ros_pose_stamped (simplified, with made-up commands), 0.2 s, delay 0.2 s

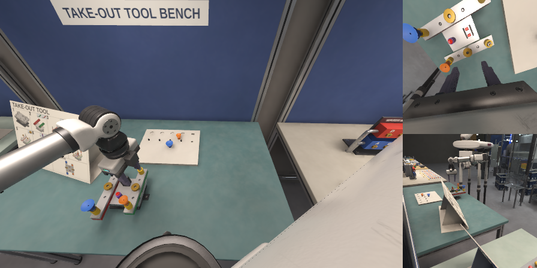R 589 31 180, -1 0 -100, 73 -68 -1, 52. Base. Camera 242 -40 628, 62 -35 -70, -49 -87 0
pose: {position: {x: 0.5894, y: 0.0315, z: 0.1795}, orientation: {x: -0.918, y: -0.397, z: 0.003, w: 0.004}}
gripper: {position: 0.0524}
base: {forward: 0.0000, left: 0.0000, turn_left: 0.000}

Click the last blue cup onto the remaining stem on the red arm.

pose: {position: {x: 0.6566, y: -0.0309, z: 0.1557}, orientation: {x: -0.918, y: -0.397, z: 0.002, w: 0.002}}
